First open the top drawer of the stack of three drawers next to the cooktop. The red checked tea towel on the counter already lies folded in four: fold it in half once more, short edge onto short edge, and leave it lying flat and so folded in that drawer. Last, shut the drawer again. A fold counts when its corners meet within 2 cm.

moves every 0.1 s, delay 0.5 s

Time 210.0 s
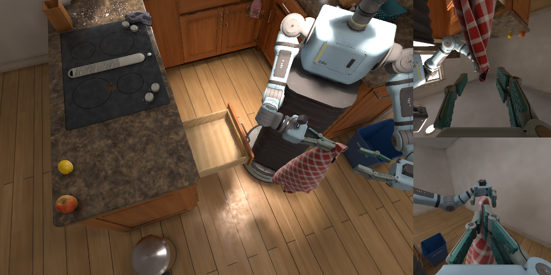C564 R603677329589508455455506411004e573707399 L629679315411510544455500410060e693697342

hold
hold
hold
hold
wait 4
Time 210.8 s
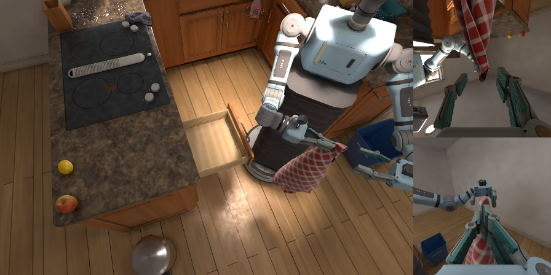C564 R603677329589508455455506411004e573707399 L629679315411510544455500410060e693697342

hold
R499501500 L500501501
R497508501501500503500 L499509502
R495516501503500506500 L497518502499499499500
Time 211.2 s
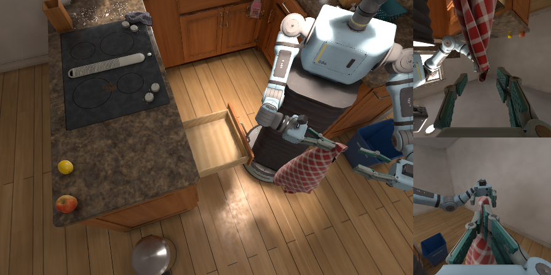C564 R603677329589508455455506411004e573707399 L629679315411510544455500410060e693697342

R495521502503500507500 L496522503499499498500
R494522503503500507500 L496523503499499498500
R494521503504500507500 L496523503499499498500
R493521502504499507500 L496524503499499498500
R494520502503499507500 L496524503499499498500
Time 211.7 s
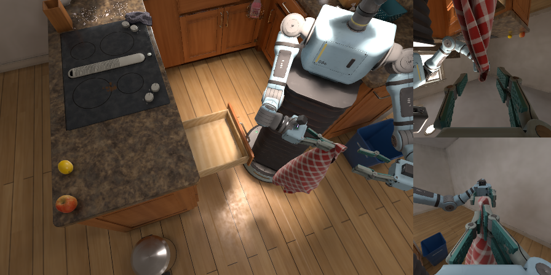C564 R602678329589510455454505411004e572707399 L629680315411510544456500410060e693697343

R494520502503500507500 L496523503499499498500
R494521503504500507500 L496523503499499498500
R494521503504500508500 L496522503499498497500
R494521503503500508500 L497521504
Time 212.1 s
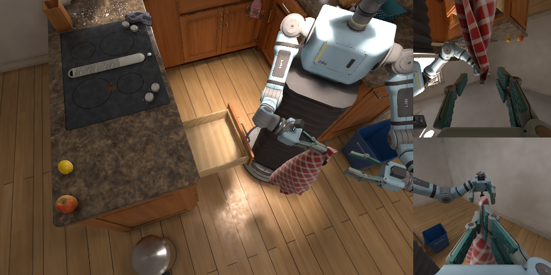C564 R600687330587521456454505411004e571708401 L628690316410513543457499410060e693702346

R494521503503499507500 L497521504499499498500
R494521502504499507500 L496522504499499498500
R494521502504500507500 L495522503499499498500
R494520502503500507500 L496522503499499498500
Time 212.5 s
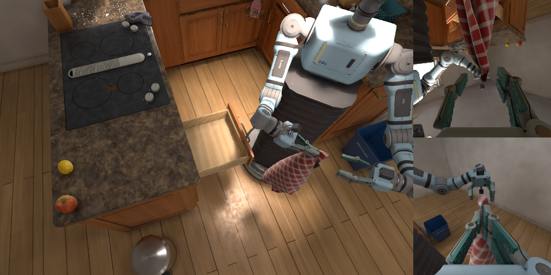C564 R597696331585531458454505411004e571709402 L626700317410515541458499409060e692706349

R494520502503500508500 L497522503499499497500
R495520503504500508500 L497522504
R495520503504500507500 L496522503499498498500
R494520503504500507500 L496523503499498498500
